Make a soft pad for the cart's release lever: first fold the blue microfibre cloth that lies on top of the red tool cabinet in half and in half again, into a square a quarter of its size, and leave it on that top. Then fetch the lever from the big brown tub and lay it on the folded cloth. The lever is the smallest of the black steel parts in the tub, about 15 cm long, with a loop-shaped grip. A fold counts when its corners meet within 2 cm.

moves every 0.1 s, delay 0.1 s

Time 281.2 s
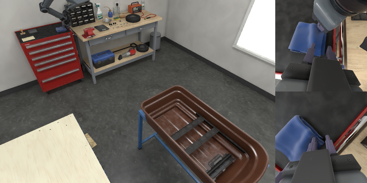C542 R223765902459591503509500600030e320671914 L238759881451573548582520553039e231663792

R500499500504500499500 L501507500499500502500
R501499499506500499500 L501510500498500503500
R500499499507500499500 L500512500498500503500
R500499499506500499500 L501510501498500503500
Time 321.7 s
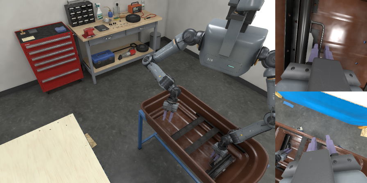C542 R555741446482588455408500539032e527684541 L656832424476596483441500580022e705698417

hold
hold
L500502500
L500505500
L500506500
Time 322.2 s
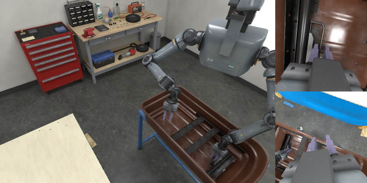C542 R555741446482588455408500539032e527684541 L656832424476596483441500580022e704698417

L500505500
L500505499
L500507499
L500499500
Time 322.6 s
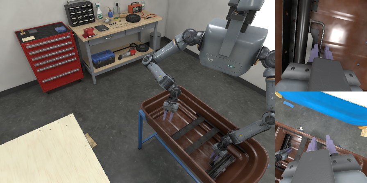C542 R555741446482588455408500539032e527684541 L656834424476596483441500580021e703699419

hold
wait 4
L500500500500500500478
L500499500
hold
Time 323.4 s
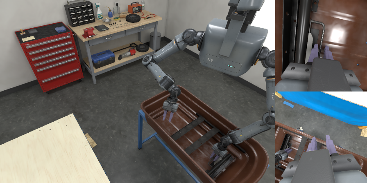C542 R555741446482588455408500539032e527684541 L656834424476596483441500580022e704699419

hold
hold
hold
hold
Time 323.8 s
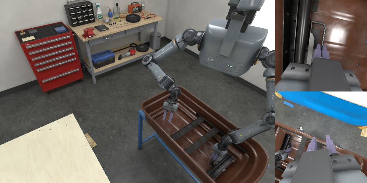C542 R555741446482588455408500539032e527684541 L656833424476596483441500580006e704699418

hold
L499496500
L499491501
L499482500
L498474499500499500500
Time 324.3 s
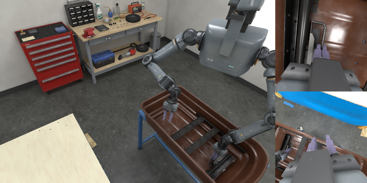C542 R555741446482588455408500539032e527684541 L655831424476596483441500580006e705698417

L497467495500498500500e513480481
L496461492499498500500e514477479
L496456490499497500500e518475480
L496454489500496500500e520474482
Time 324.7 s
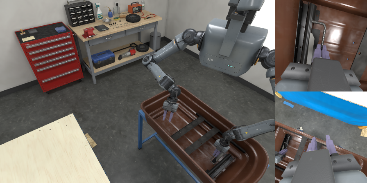C542 R555741446482588455408500539032e527684541 L654815422477596481438500579006e711689409

L496453488500497500500e519473485
L495453487500497500500e518474487
L495453487500496500500e516475489
L495453487500496500500e515476491
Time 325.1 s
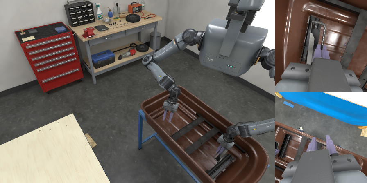C542 R555741446482588455408500538032e527684541 L652793417478596480434500575006e720677402

L495454487500497500500e513477492
L494455485500496500500
L491459480500494500500
L489463474500493499500
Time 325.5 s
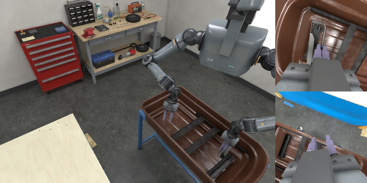C542 R555741446482588455408500539032e527684542 L650773410479595479429500571006e727667399

L486467468500493499500
L485469465500492500500e488486490
L485471465500491500500e486485489
L486472467500492499500
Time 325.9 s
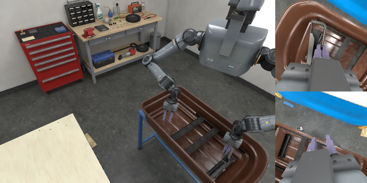C542 R555741446482588455408500539032e527684541 L644758396481595477421500562006e725660395

L489479475500494499500
L492486484499496500500
L496493493
L499498498500499500500
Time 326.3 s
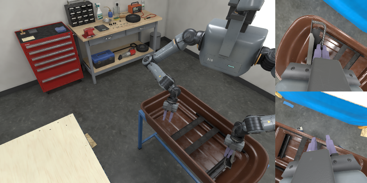C542 R555741446482588455408500539032e527684541 L640750386484595475417500555006e720656392

hold
hold
hold
B501496497
B503490491
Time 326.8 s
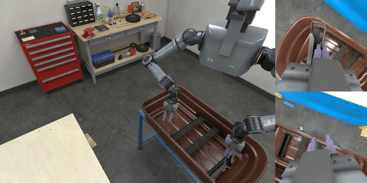C542 R555741446482588455408500539032e527684541 L640750386484595475416500555006e720656392

B505483485
B506475479
B507468473
B509462467
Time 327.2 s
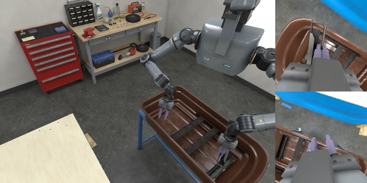C542 R548741451480588456409500542032e521684549 L631750388483595476418500558006e708656391

B511457463
B512451458
B512446454
B513442450
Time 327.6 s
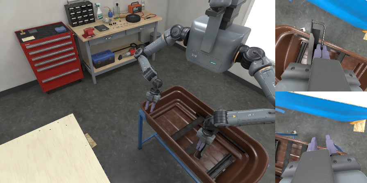C542 R521741472475588459415500553032e508684571 L596750400480595478426500567006e676656393

B513439448
B514436445
B515434443
B515432442
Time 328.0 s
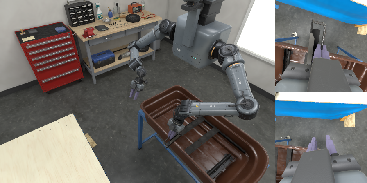C542 R491741505469588463425500566032e494684604 L553750421477596481438500578006e631656402

B514431441
B514432441
B515433443
B515435444
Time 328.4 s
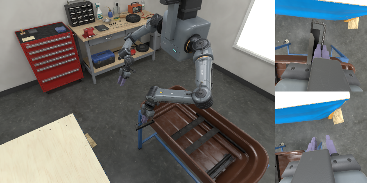C542 R463740547462588470438500578032e485684644 L509750454474596486453500588006e582656420

B514437446
B513440449
B512445453
B511450456
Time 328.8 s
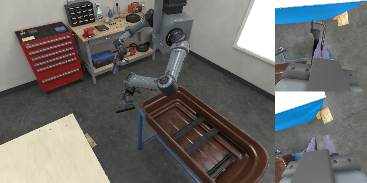C542 R445740589458588477452500588032e483684681 L475750490472596491469500595006e541656444

B511455460
B510460465
B508466471
B507472477
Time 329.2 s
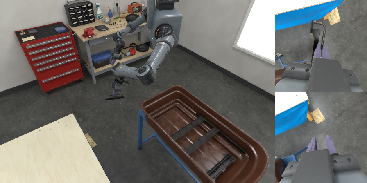C542 R437740622455588482463500593032e486684709 L454750520471595494481500598006e514656466

B505479483
B504487488
B502494494
B502498497
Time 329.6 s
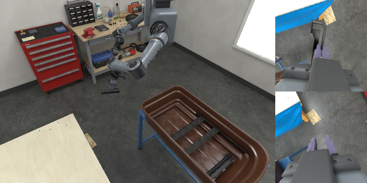C542 R434740638454588485468500595032e488684722 L445750535471596496486500599006e502656478

B507496495
B513492490
B520487484
B526483479
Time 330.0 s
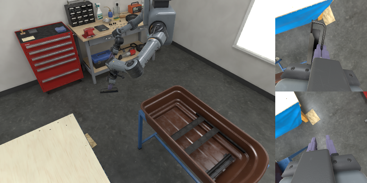C542 R432741641454588485470500595032e487684724 L441750538471595496488500599006e497656480

B531480475
B536476471
B541473467
B545471464
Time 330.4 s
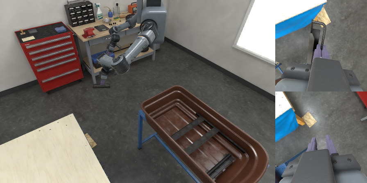C542 R421741657453588489478500597032e482684736 L422750553470596498496500600006e473656492

B549468460
B552465458
B554464456
B556463454
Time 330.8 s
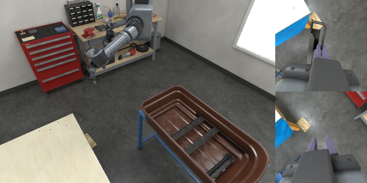C542 R404741685452588495490500599032e475684755 L393750581470595502508500600006e436656514

B557462453
B558461453
B558461453
B557461453
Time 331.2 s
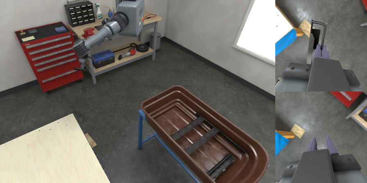C542 R390741719452588502504500600032e470684779 L363750619471596506522500597006e396656546

B556462454
B554464457
B551466459
B548469461
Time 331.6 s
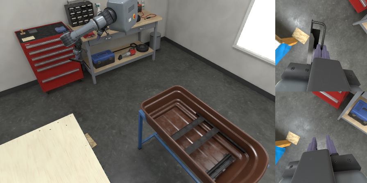C542 R381741751452588508517500599032e468684803 L342750655472596510535500594006e362656582

B544471463
B540474467
B536477471
B531480476
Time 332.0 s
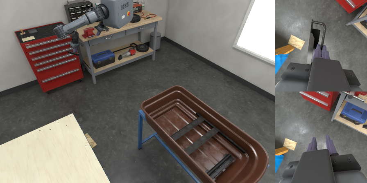C542 R377740785454588514529500596032e469684822 L326750694474595514546500589006e339656615

B525484480
B519488485
B513492489
B506496494
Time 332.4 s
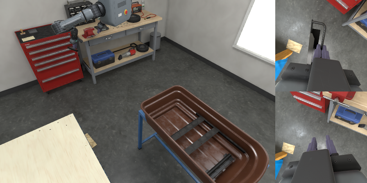C542 R376740802455588517535500594032e471684832 L319750715475596515552500585006e328656635

B503499498
B507500500
B514499498
B522497496
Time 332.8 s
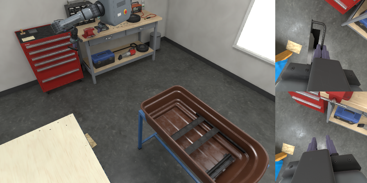C542 R376741804455588517536500593032e470684835 L318750718475596515553500585006e325656638

B529496495
B536496494
B543495493
B548494492
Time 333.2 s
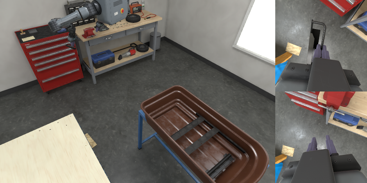C542 R368741813455588518538500593032e463684842 L309750728475596516554500584006e314656648

B553494491
B557493490
B561493489
B564493488
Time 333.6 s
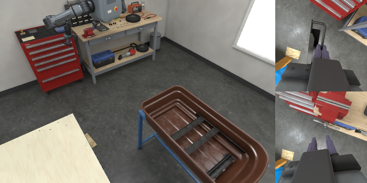C542 R352741830456588519540500591032e448684857 L291750747475595517556500583006e295656666

B566492488
B568492488
B569492488
B569492488
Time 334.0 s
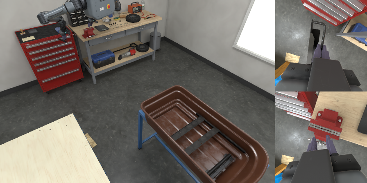C542 R336741850456588521543500590032e431684875 L272750768476595517559500581006e270656691

B568492489
B567492489
B565492489
B561493489
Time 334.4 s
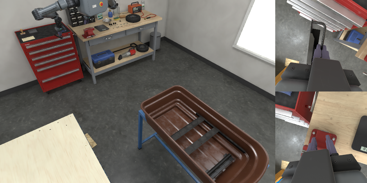C542 R315741877457588523547500588032e413684896 L248750798477595518562500578006e246656717

B557493490
B552494491
B547495492
B542495493
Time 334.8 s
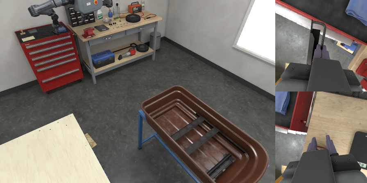C542 R301740898458588524550500587032e399684913 L231750821477595519565500576006e227656740

B536496494
B529497495
B521497496
B514498497
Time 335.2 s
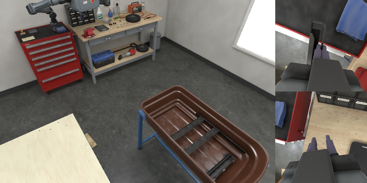C542 R292740911458588525551500586032e390684925 L220750836478595520566500575006e214656755

B507499499
hold
hold
hold
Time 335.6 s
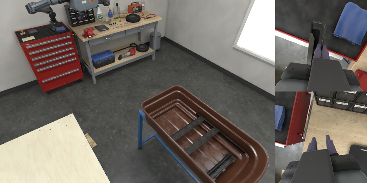C542 R290741914459588525552500586032e388684928 L218750839478595520567500575006e212656759

hold
L500499501
L501500507500497500500
L501500515500494500500
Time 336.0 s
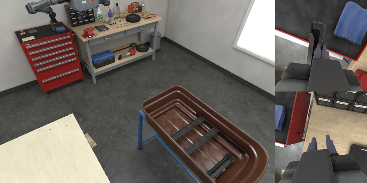C542 R290741914459588525552500586032e389684927 L218750839478596520567500575006e212656759

L502499526500490500500
L502499536500486500500
L503499541500484501500
L503499542500484501500
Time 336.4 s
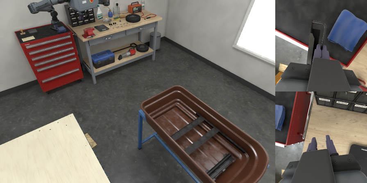C542 R290741914459588525552500586032e388684928 L219750850476596516555500584006e212660772

L503499542500484500500
L503499543500484500500
L503499543500484501500e526524543
L504501539500485501500e533534536
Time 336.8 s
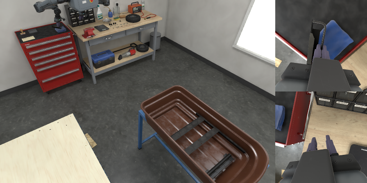C542 R290741914459588525552500585032e388684928 L220750869472596509532500595006e217664795

L505509529500489500500e527522530
L503512523500493500500
L501510516
L501508509
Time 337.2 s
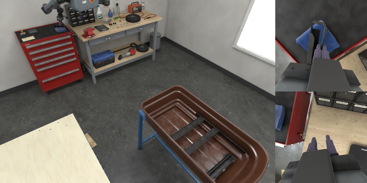C542 R290741914459588525552500585032e388684928 L221752882471596504516500599006e228673810

L501505503
hold
hold
hold
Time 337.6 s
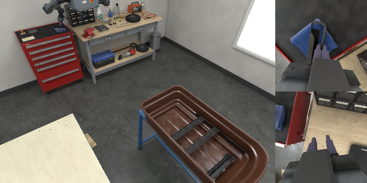C542 R290741914459588525552500586032e388684928 L222755885471596504514500599006e230674812

L501501500
L502504500
L503506500
L503507499
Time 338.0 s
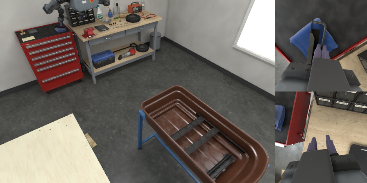C542 R290741914459588525552500586032e388684928 L222756885471596504514500599006e230674812

L502506499
L501505500
hold
hold
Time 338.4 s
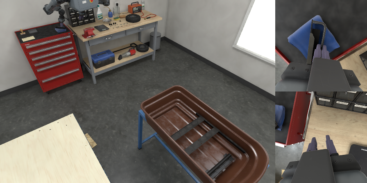C542 R290741914459588525552500586032e388684928 L223759885471596504514500599006e231675812

L500499500
hold
L500500500
L500502500
L500504500
L500505500
